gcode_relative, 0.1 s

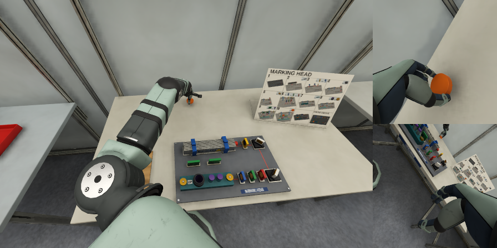R 322 -484 183, 0 0 -100, 57 82 0, 51, tips 12 8 104, 20 71 105, 5 71 105, -8 34 56. L 657 478 36, 0 0 -100, -87 -50 0, 26, tips 13 -12 105, 13 -64 105, 5 -37 54, -8 -35 48. Base. Head 40 52. Camera 113 48 654, 47 40 -79, 64 -76 0

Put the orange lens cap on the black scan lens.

T1 G91 G1 X-0.1 Y-0.3 Z-0.1 A0.0 B0.0 C0.0 S51.1
T2 G91 G1 X-0.4 Y-0.2 Z0.4 A0.0 B0.0 C0.0 S11.0
